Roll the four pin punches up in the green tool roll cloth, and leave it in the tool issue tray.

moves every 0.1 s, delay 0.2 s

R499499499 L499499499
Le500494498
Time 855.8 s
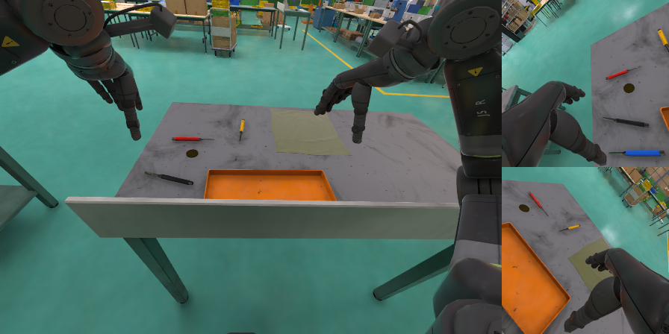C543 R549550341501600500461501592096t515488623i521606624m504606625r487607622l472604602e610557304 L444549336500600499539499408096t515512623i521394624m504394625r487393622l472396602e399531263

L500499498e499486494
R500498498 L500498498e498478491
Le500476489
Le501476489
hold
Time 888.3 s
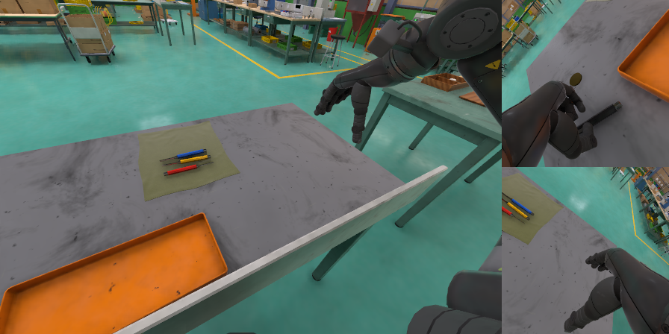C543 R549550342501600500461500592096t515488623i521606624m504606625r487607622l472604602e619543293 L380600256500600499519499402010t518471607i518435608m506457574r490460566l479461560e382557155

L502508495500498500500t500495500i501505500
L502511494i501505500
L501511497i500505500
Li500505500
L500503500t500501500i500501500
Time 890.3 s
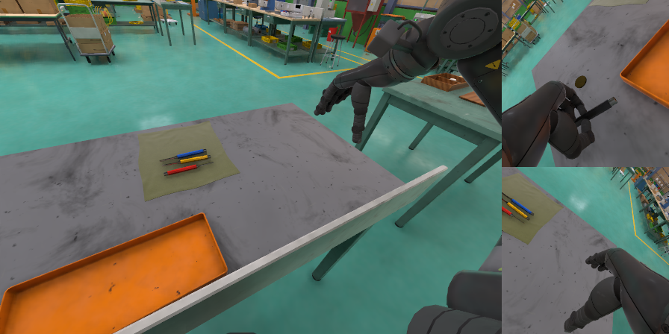C543 R549550342501600500461500592096t515488623i521606624m504606625r487607622l472604602e619543293 L381594254500600499521499402001t518465605i518443608m507455563r490458556l478459551e383556154

L504499505500499500500
L512498514501498500500
L523498526
L532499538502498501500
L537500544502497501500
L541500546503497501500
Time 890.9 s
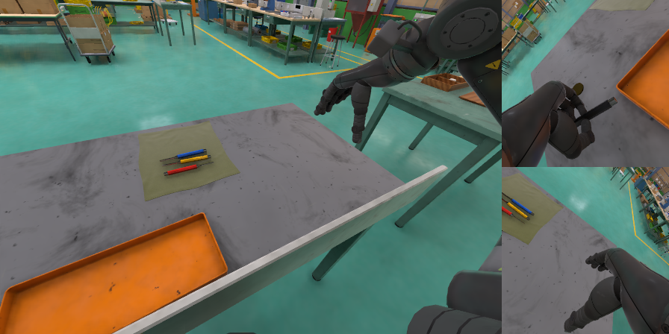C543 R549550342501600500461500592096t515488623i521606624m504606625r487607622l472604602e619543294 L388593263499600500523500403001t518465605i518443608m507455563r490457556l478458551e377554163

L541499544503497501500e478486567
L540497544503497501500
L539497544503496501500
L540500544
L540501544502497500500
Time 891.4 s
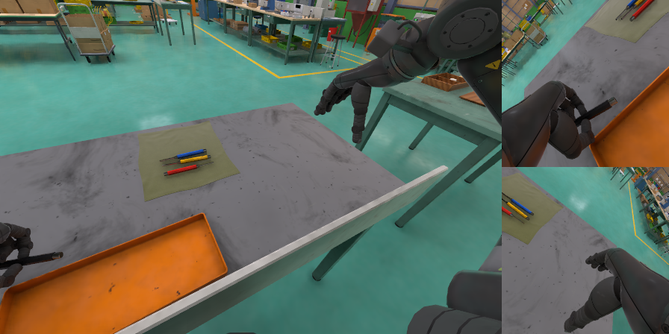C543 R549550342501600500461500592096t515488623i521606624m504606625r487607622l472604602e619543293 L407593285497600504529505404001t518465605i518443608m507455563r490457556l478458551e368547196

L540501544503497501500
L539500543503496501500e517493572
L540500542503497501500e523492568
L539499543503497501500
L539498544503497501500
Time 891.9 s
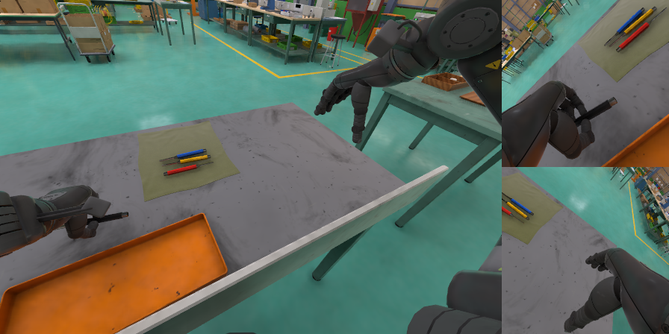C543 R549550342501600500461501592096t515488623i521606624m504606625r487607622l472604602e618543293 L426594306496600507534508406001t518465605i518443608m507455563r490457556l478458551e373544231

L538498545503497501500
L538497544503497500500
L538497543503497500500
L539497544503497501500
L537500542503497501500
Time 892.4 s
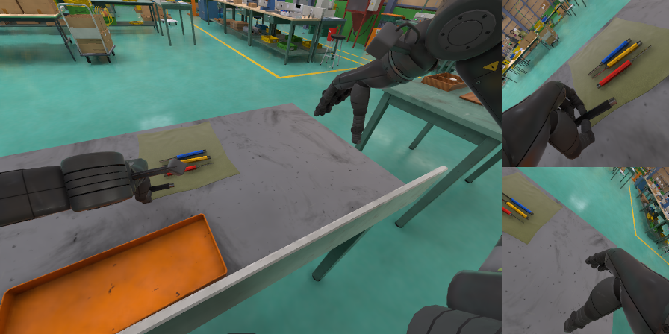C543 R549550342501600500461501592096t515488623i521606624m504606625r487607622l472604602e618543293 L444594329494599511538512408001t518465605i518443608m507455563r490457556l478458551e390544257

L534504538503497501500
L529511533
L524517527502499500500
L515520519502499500500
L508520510
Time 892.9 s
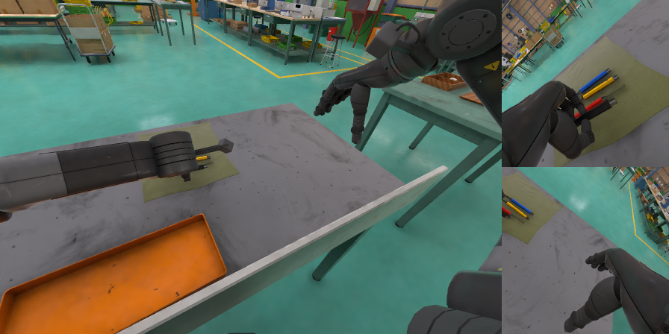C543 R549550341501600500461501592096t515488623i521606624m504606625r487607622l472604602e618543293 L460598347492599513542515410001t518465605i518443608m507455563r490457556l478458551e408547273

L502514503
hold
hold
L499502499
hold
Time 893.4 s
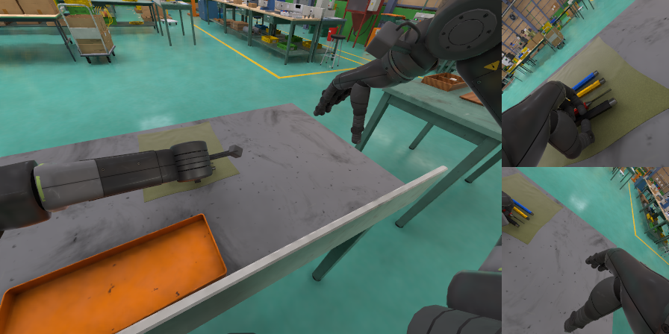C543 R549550342501600500461500592096t515488623i521606624m504606625r487607622l472604602e618543293 L463604350492599515542517411001t518465605i518443608m507455563r490457556l478458551e412550275

hold
hold
R490505501t500501500i500499500m500498500r500498500l500499501 L499501498t502490496i503511493
R480512503500499501500t500507501i500493501m500493500r500493500l500495503 L499500498t501496498i501505497
R468522505500497501500t500512501i500488501m500488500r500488500l500492504 L499498499t500501500i497500500
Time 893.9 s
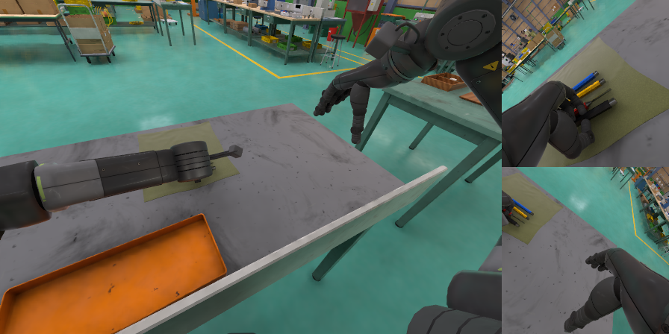C543 R548551342501600500461500592096t515488623i521605624m504606625r487606622l472604602e618543293 L463604351492598516542517411001t518465605i521443608m507455563r490457556l478458551e412550275

R461527507501497501500t500515501i500486501m500488500r500488500l501492504 L498495498t500501500i494498500
R455530507501496501500t500513500i500488500m500488500r500488500l501492504 L496486496t500502500i498499500
R453529508501496501500t500512500i500489500m500488500r500488500l500492503 L492475492t500502499i500498499
R454529507501496502500t500513500i500489500m500488500r500488500l500491502 L480470483498502499500t500505501i499495500m500501502r500501502l500501501
R454530508501497502500t500506500i500490500m500489500r500489500l500489501 L467471473497504497500t500503500i499494500m500502506r500501504
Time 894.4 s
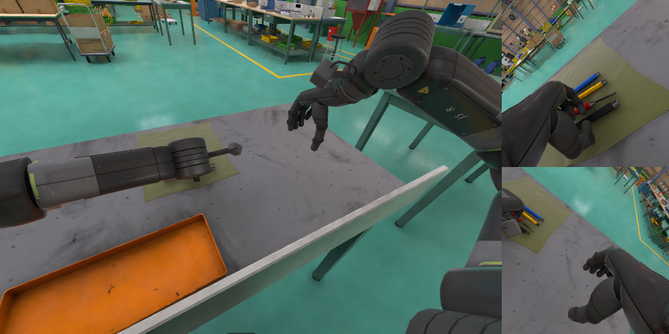C543 R530564345500600500457500590064t515507624i521586626m504588625r488588622l473592608e611543302 L462599349492599515542517411005t517468606i518441608m507455563r490457556l478458551e411547274

R453530508501497502500t500504500i500495500m500495500r500495500l500495500 L456480466495506495500m500502507l501502505
R452530508501497501500t500502500i500497500m500496500r500497500l500496500e470502525 L454488464494508494500t500501500m500501507r500501506l501501504
R453530508501497501500t500503500l500497500 L459495468494508495500m500500506
R455529509502497502500t500507499i500495499m500497499 L469497476495506496500r500500503l500500502
R456529510502497502500t500501500i500499500m500499500l500499500 L484498486r500500502
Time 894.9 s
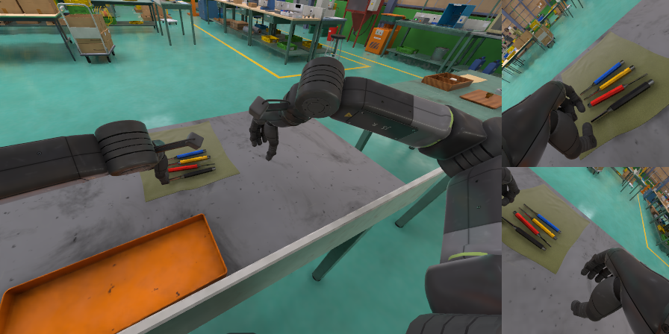C543 R507579350498600501452498588046t515516624i521577626m504577625r488578622l472581609e597543314 L444591335500600508534508406010t517471606i517435608m507457572r490459563l479460556e390543257

R457529509501496502500i500501500l500499500 L494499494r500500502l500500502
R463525507
R472519505501498501500t500499500m500501500 Lr500500502l500500502
R485510502
hold
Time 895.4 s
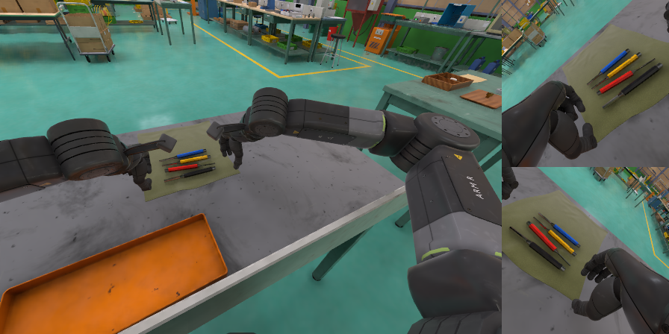C543 R488592354496600502447496585044t515517624i521576625m504576625r488577622l472579609e582548322 L440590331502600506532505405011t517472606i517435608m507457574r490459565l478460558e386543253

R500499499 Ll501500501
hold
hold
hold
hold
R500497498 L499499498
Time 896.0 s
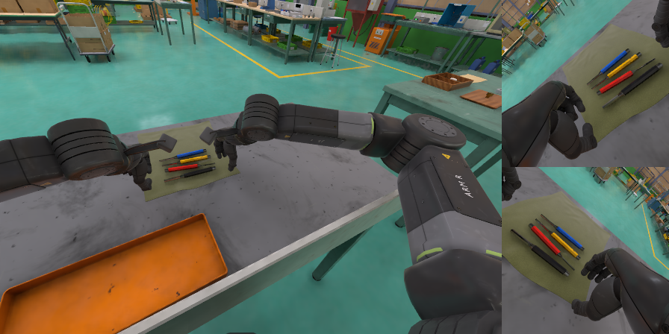C543 R487593354495600502447495585044t515517624i521576625m504577625r488577622l472579609e581549323 L440590332502600505532504405011t517472606i517435608m507457574r490459566l479461560e386543253

hold
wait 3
Lt500502504i499496506m499500505r500501500
Lt500513514i499484516m499497521r500504511l501502505
Lt500527518i500471517m497476542r498489540l501500525
Lt500532512i504467508m498445544r495461553l497477545
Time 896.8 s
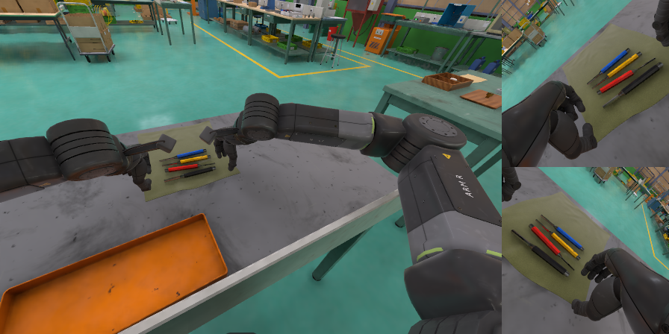C543 R487592354495600502447495585044t515517624i521576625m504577625r488577622l472579609e581549322 L440590331502600505532504405014t517473609i517432612m506457577r490460567l479461560e386543253

Lt500527503i505480501m499448528r497435540l491443539
Lt498514499i504491499m501462508r500451517l492438516
Lt498507498i502496499m500483500r502474501l496463498
Lt498503499r501488498l500484493
hold
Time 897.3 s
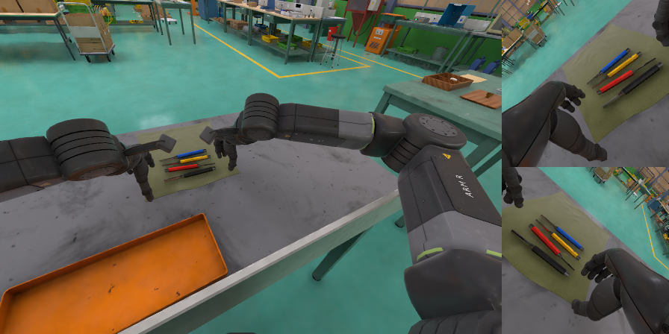C543 R487592354495600502447495585044t515517624i521576625m504577625r488577622l472579609e581549322 L440590331502600505532504405096t516510624i521396625m504399626r487403624l472405607e386543253

Lm500499500l500495498
Li500497499
Lt500497501i500499500
R499501500 L500501500t500488502i500505500m500506500r500506500l501504503
R499503502499500500500 L500504502499500500500t500483502i500511501m500512500r500511500l501509504
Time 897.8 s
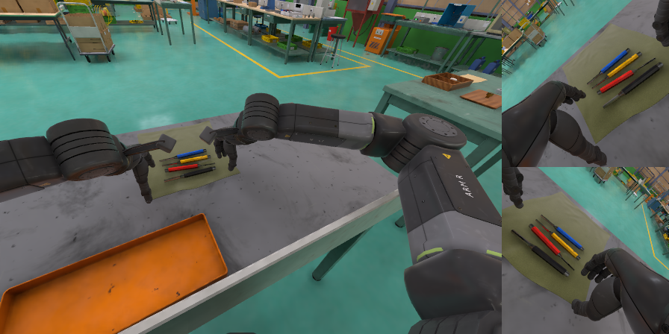C543 R487593354495600502447495585044t515517624i521576625m504577625r488577622l472579609e581549323 L440590331502600506532505405096t515512623i521396625m504394625r488394622l472396602e386543253

R498506504 L500507504498500500500i500512500m500512500r500511500
R497507506498499499500 L501508506498500499500t500490500i500511500m500512500r500511500l500508504
R497508506 L501509506498500499500t500491500i500510500m500512500r500511500l499509502
R498508504499499499500 L500509505t500490500i500511500m500512500r500511500l499512501
R499507502 L500508503t500490500i500510500m500512500r500511500l500511500
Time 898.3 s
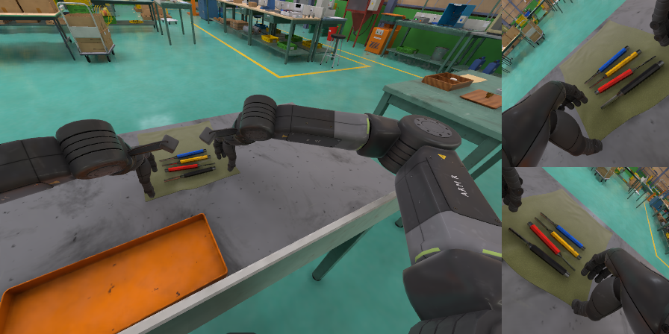C543 R486596357496600500447498584044t515517624i521576625m504577625r488577622l472579609e579550323 L440594334503600503532502405065t515492625i521414626m504411625r488410622l473410609e387545255

R499506501499500499500 L501506501500499500500t500497500i500501500m500501500r500506500l500503500
R499505500 L501505500t501488498i500505499m500503499r500506500l500502500
R500505500 L500505499t500499500i500502500m500503500
R500503499 L499504499t500496499i500505499
R500501499 Lt500489498i500508499m500506500
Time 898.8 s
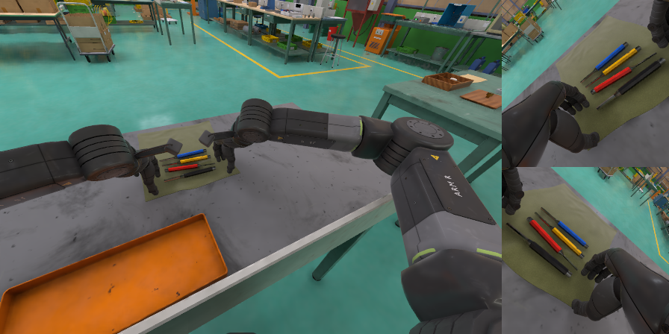C543 R486599357497600499446500584044t515517624i521576625m504577625r488577622l472579609e578551324 L440598335503600502533501405042t516479624i521424625m504421625r488422622l472421609e388547256

Lt500502500i500499500m500501500
Li500497501
hold
R500500499t500503500i500497500m500497500r500496500l500497500 L500500499t500497500i500504500m500504500r500504500l500504500
R500505499501500501500t500505500i500495500m500495500r500495500l500495500 L500504500i500506500m500505500r500506500l500505500
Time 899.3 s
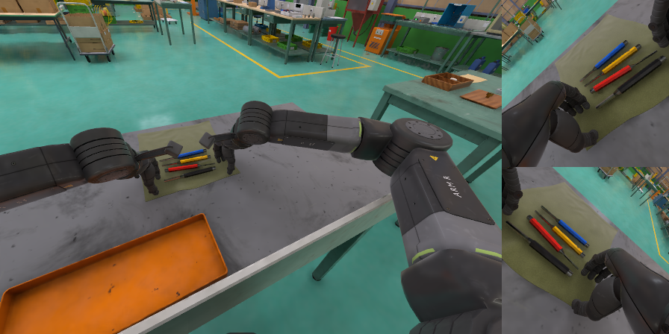C543 R486600357497600499446499584044t515517624i521576625m504577625r488577622l472579609e578552324 L440598335503600502533501405042t515481624i521424626m504424625r488423622l472421609e388547256

R500509499502500501500i500495500m500495500r500495500 L501507500501500500500i500506500m500505500l500505500
R500508500t500504500i500495500m500495500r500495500l500495500 L501506500t500496500i500506500m500505500r500506500l500505500
Rt500504500i500495500m500495500r500495500l500495500 L500502499i500506500m500505500r500506500l500505500
Ri500495500m500495500r500495500l500495500 Lt500497500i500506500m500505500r500506500l500505500
R500503501t500504500i500495500m500495500r500495500l500495500 L498502501500500501500t500497500i500506500m500505500r500506500l500505500
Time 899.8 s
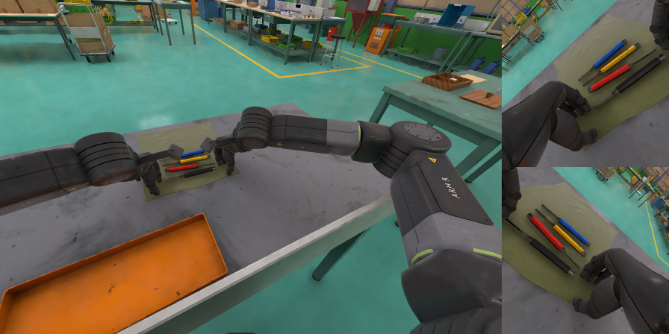C543 R485602358496600501446497584032t515522624i521569625m504569625r488570622l472572609e578553324 L440600336503600503533502405028t515475624i521433626m504432625r488432622l472429609e388548257

Rt500504500i500495500m500495500r500495500l500495500 Lt500497500i500506500m500505500r500506500l500505500
R500503501t500504500i500495500m500495500r500495500l500495500 Lt500497500i500506500m500505500r500506499l501505500
Rt500504500i500495500m500495500r500495500l500494500 L499502500t500496501i500506500m500505500r500506499l501505500
R500503501t500504500i500495500m500495500r500495500l500494500 Li500506500m500505500r500506500l500505500
R500503500t500504500i500495500m500495500r500495500l500494500 Lt500496500i500507500m500505500l500505500
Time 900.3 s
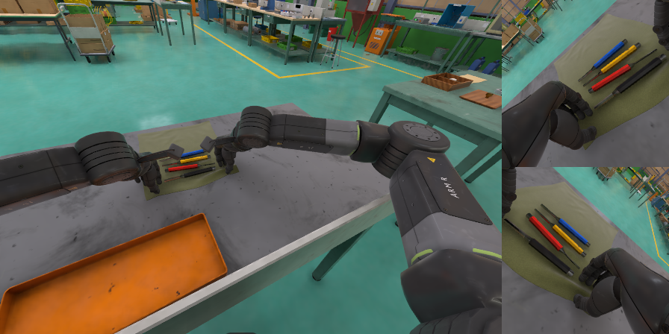C543 R485602359496600500446498584020t515527624i521561626m504562625r488562622l472563609e578553324 L440600336503600503532502405016t515472624i521442626m504440625r488441621l473437609e388548257

Rt500504500i500494500m500495500r500494500l501494500 L499503500t500494500i500507499m500505500r500505500l500505500
R500503499t500504500i500494500m500495500r500494500l501494500 Lt500493500i500508498m500505500r500505500l500505500
R500502500t500504500i500494500m500495500r500494500l500494500 L499503500m500506500r500505500l500505500
Rt500504500i500494499m500495500r500494500l500494500 L499503500t500493500m500506500r500505500l500505500
R500502500t500504500i500494498m500495500r500494500l500495500 L499503500500500500500t500493500m500506500r500504500l500505500
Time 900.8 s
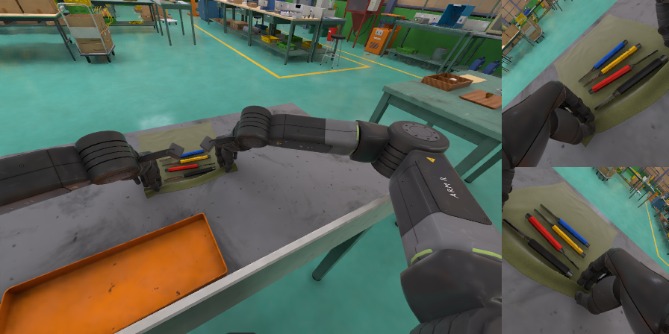C543 R485602359496600500446497584006t515532624i521553626m504554625r488553622l472554610e578553324 L440600337503600503532502405000t515464625i521452625m504447626r488449622l472445609e389548257

R500502500t499505500m500495500 L499503500t500492500l500505500
R500501500t499505500m500495500 Lt501491499
R500499500t500506500m500497500 L499500499t501493498
R499496500t500505500 L499497499t502484494i499507497m501505497
R499491501t501512496i499495498m500496498 L498493501t503473490i498512495m501508496
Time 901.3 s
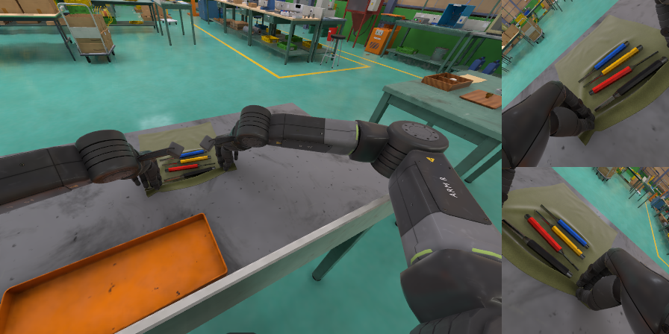C543 R485602359496600501446497584000t515536625i521550625m504548626r488547622l472549610e578553324 L440600337503600503532502405000t515461626i522452625m504451627r488453622l472451609e389548257

R498487501t502522491i499489496m501493496 L499488502t503468487i497515493m501509495
R497486501t503528487i498485494m501492495 L499486502t504471488
R497489501t503527488 L500488502
R498493501
L500497501i495515493
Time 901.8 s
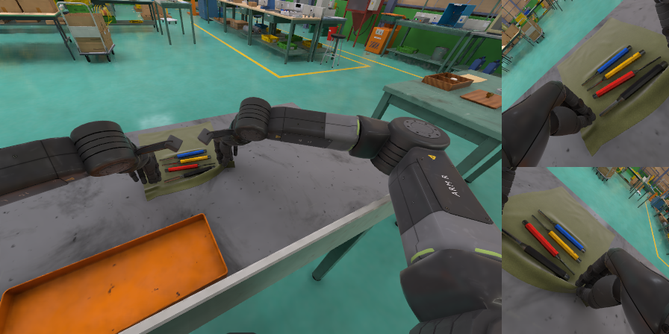C543 R484597360496600501446498584000t516539624i524548625m505548626r488547622l472549610e577551324 L439595338503600503533502405000t514453624i524452625m504453625r488453622l472451609e389546257

Lt501504500i497498500m500497500r500496500l501496500
hold
hold
Lt502490496i498508497m500502498
Lt503481492i498512495m500504497
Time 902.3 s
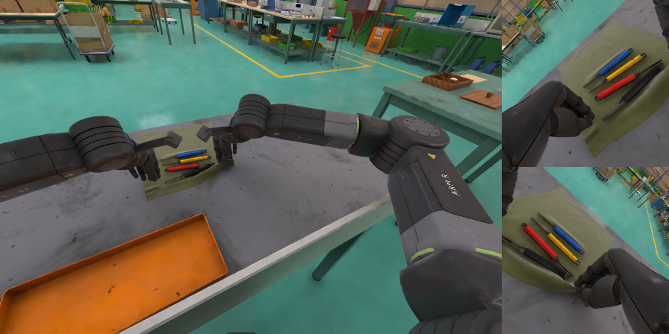C543 R484597360496600500446498584000t516539624i525548625m505548626r488547622l472549610e577551324 L439595338503600503532502405000t514455624i522448626m504451625r488449622l473448609e389545257

Lt503481492i498513495
Lt504484493i499512495m501504498
Lt504487495i499511496m501503499
Lt503489495i499510496
hold
Lt503491497i498508497m501503499
Lt503489495i498509496m501503498
hold
Lt503489495m500503498
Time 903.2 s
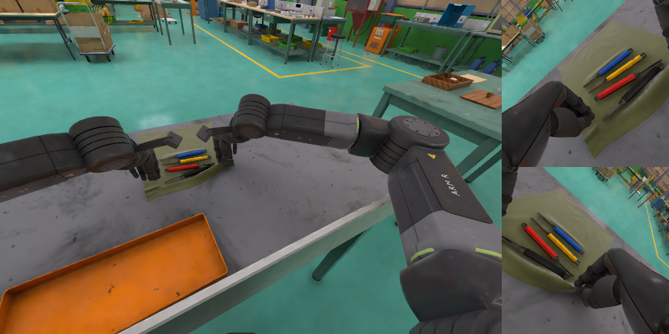C543 R484597360496600500446498584000t516539624i525548625m505548626r488547622l472549610e577551324 L439595338503600503532502405000t514453623i521448626m504450625r488449622l473447609e389545257

Lt504483492i499513494m500505497
Lt504481491i499514494
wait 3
Lt504483492
hold
hold
Li497512495
Rm500492496
Lt503484493
Lt503485493i497511495m501505498
Lt503486494i497511496
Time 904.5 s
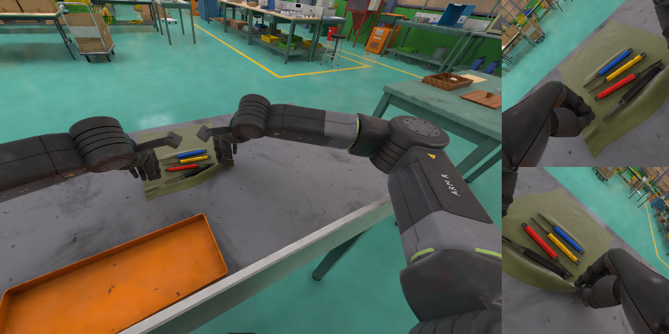C543 R484597360496600500446498584000t516539624i525548625m504547625r488547622l472549610e577551324 L439595338503600503532502405000t514451622i523449625m504450625r488449622l473447609e389545257

Lt503487494i497510496m501504498
Lt503489495i497509496
Lt502492497i497508497m500503499
Lt503488495i498510496m500504498
hold
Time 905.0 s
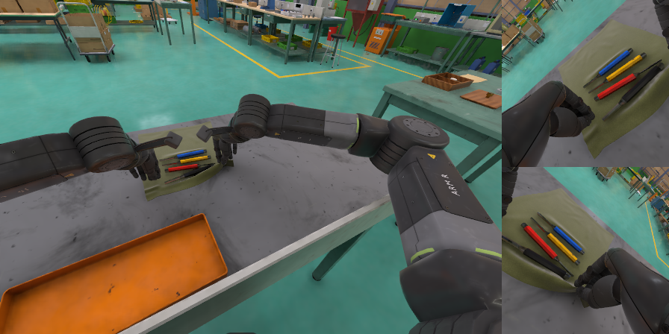C543 R484597360496600500446498584000t516539624i525548625m503546625r488547622l472549610e577551324 L439595338503600503532502405000t514452623i521448626m504450625r488449622l473447609e389545257

Lt503491497i499509497m501503499
hold
L500500497t502497498i499504498m500498499r499496500l499496501
L500501496t501513501i500489501m500489500r499485501l498490501
L500502494499500500500t502523502i500477501m500479501r500474501l499477500
L499503494t502527502i501475500m500478501r501481500l500481500
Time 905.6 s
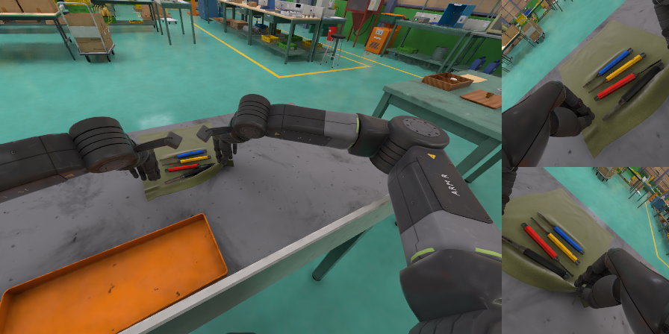C543 R484597360496600500446498584000t516539624i525548625m503546625r488547622l472549610e577551324 L440595338503600503532502405000t513455623i522448626m504448624r487444622l472443610e389546257

L500504495499500499500t500521501i499483499r501491499
L500505496t500512499i499491498m500491499r500495499l501492499
L500504497
L499503498
L500502498t500501500
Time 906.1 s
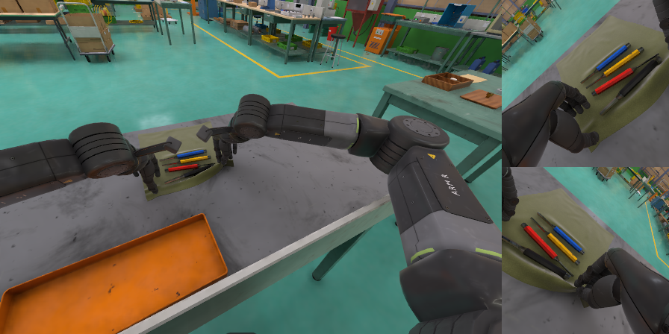C543 R484597360496600500446498584000t516539624i525548625m503546625r488547622l472549610e577551324 L440598336504600502532500405045t515483624i521423626m504424625r488423622l472421609e388547256

L500501499
hold
hold
hold
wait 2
L500498499
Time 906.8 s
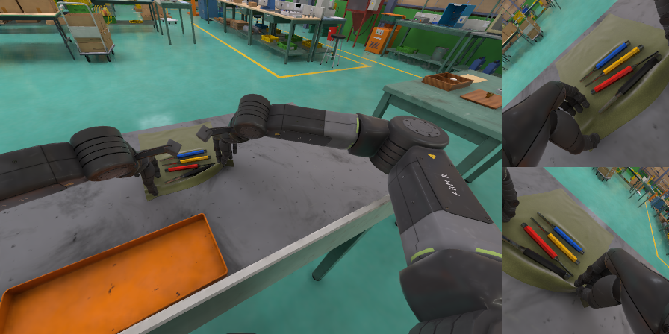C543 R484597360496600500446498584000t516539624i525548625m503546625r488547622l472549610e577551324 L439598336504600502532500405047t515484624i521422626m504423625r487422622l472420609e388547256

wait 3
L501504497501500501500t500496500i500504500m500503500r500504500l500504500
L501508495t500495500i500505500m500504500r500505500l500505500
L501508496t500495500i500505500m500504500r500505500l500505500
L499504499501500500500t500496500i500506500m500504500r500506500l500505500
Lt500496500i500506500m500504500r500506500l500505500
Li500506500m500504500r500506500l500505500
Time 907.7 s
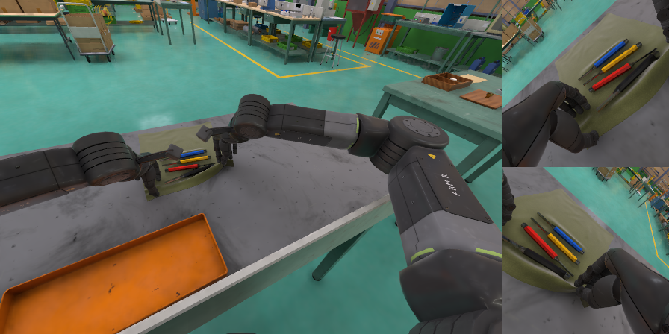C543 R484597361496600501446497584000t516539624i525548625m503546625r488547622l472549610e576551324 L440600335503600503532502405038t515480624i521428626m504427625r487428622l472426609e388548256

L499504500t500496500i500506500m500504500r500506500l500505500
L499504501t500496500i500506500m500504500r500506500l500505500
Lt500496500i500506500m500504500r500506500l501505500
Lt500496500i500506499m500504500r500506500l501505500
L498504500t500496500i500506499m500504500r500506500l500505500
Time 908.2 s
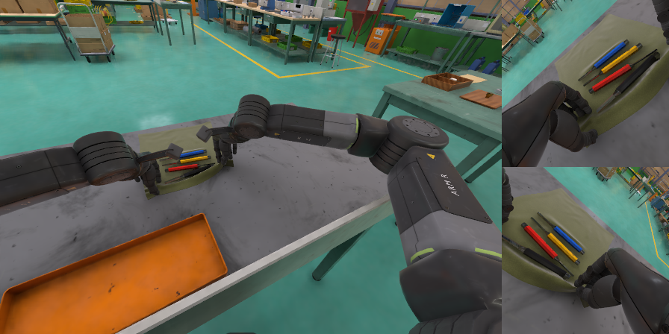C543 R484597361496600500446498584000t516539624i525548625m503546625r488547622l472549610e576551324 L440600336503600503532502405026t515477624i521438626m504434625r487438622l472434609e388548256

Lt500496500i500505500m500504500r500506500l500505500
L498504500t500495500m500504500r500506499l500505500
Li500504500m500504500r500506499l500505500
L498504500t500495500i500505500m500504500r500506500l500505500
Lt500495500i500505500m500504500l500505500
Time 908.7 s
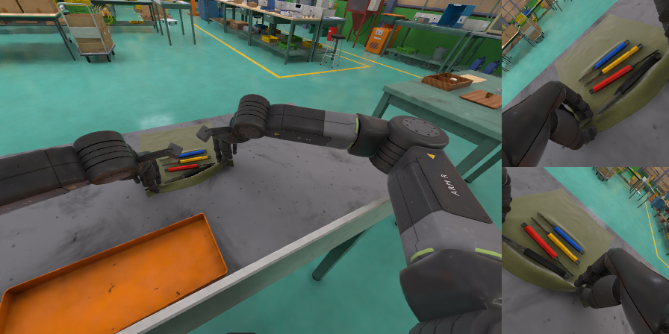C543 R484597361496600501446498584000t516539624i525548625m503546625r488547622l472549610e576551324 L439600336503600503532502405014t515471624i521445625m504440625r487447621l472442609e388548256

Lt500495500i500505499m500505500r500504500l500506500
L499503500t500496500i500506498m500505500l500506500
Lt500496500m500505500
Lt500496500m500505500
L499500499t500496500m500505500
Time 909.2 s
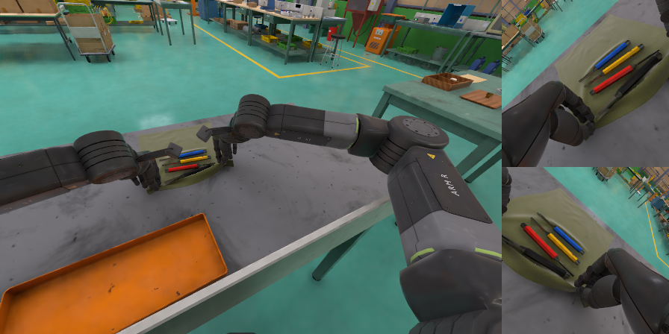C543 R484597361496600500446498584000t516539624i525548625m503546625r488547622l472549610e576551324 L439600337503600503532502405001t515465624i521452624m504447625r487453622l472450609e388548257

L499497500t500495500m500505500
L498493501t500495500
L499488502t500494500
L499486502t500493500i500498501
L499488503t500492499
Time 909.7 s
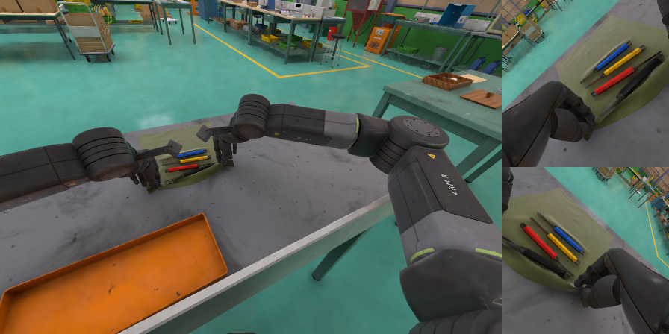C543 R484597360496600500446498584000t516539624i525548625m503546625r488547622l472549610e577551324 L439598337503600503532502405000t515462625i521452624m504452626r487453622l472451609e389547256

L499492502t500491499
Lt501488496i499505498m501505498
Lt502479491i498511495m501508496
Lt503470487i498517493m501510495
Li498517493
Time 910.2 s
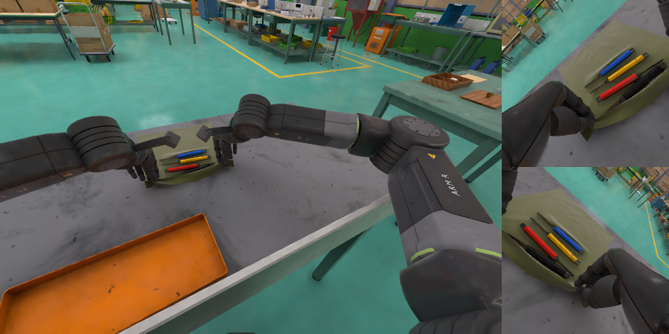C543 R484597360496600501446498584000t516539624i525548625m503546625r488547622l472549610e577551324 L439595339503600503532502405000t514456625i521449626m504453626r487453622l472451609e389546257

Lt504473488
hold
Lt501503500i499501499m500497499r500496500l500496500
hold
Lr500497500
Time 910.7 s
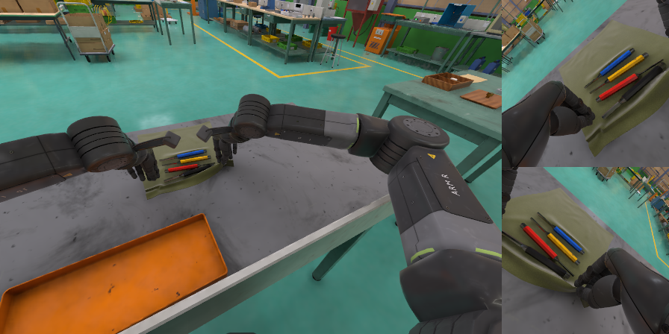C543 R484597360496600500446498584000t516539624i525548625m503546625r488547622l472549610e577551324 L439595339503600503532502405000t515455625i523449626m504452626r487452621l472450609e389546257

Lt502486494i498509496m500503498
Lt503477490i498514495m501505498
L500500498t503483493i499509497m500502499r500497501l500497500
L500501497t502503499i500494500m500488501r500491501l499490501
L500502496t501522501i500482500m500475502r500480501l499481501
L500501496t501527501i501479500m500479501r500478500l500479500
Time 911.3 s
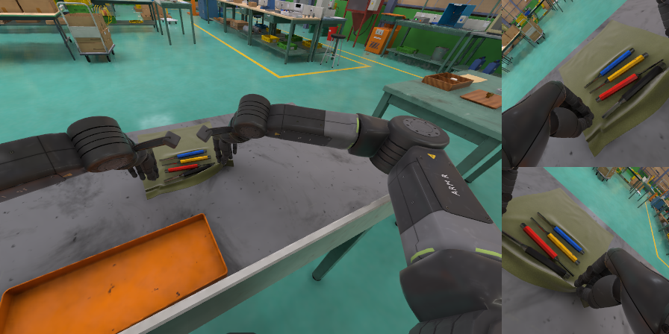C543 R484597360496600500446498584000t516539624i525548625m503546625r488547622l472549610e577551324 L439595338503600503532502405000t514455624i521448626m504450625r487447622l472445609e389546256

L499501496501500500500t500524501i500483499m500487499r500485499
L499502496i500490499m500493499r500491499l502491499
L500503495l501496499
L500502495m500497500
L500503496
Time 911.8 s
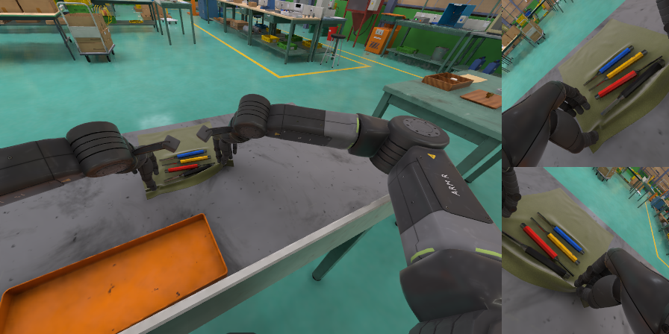C543 R484597360496600500446498584000t516539624i525548625m503546625r488547622l472549610e577551324 L439596337503600504532503405043t515483624i521424625m504425625r487423622l472421610e388547256

L500505498
L501508499
L501508499
L501506499
hold
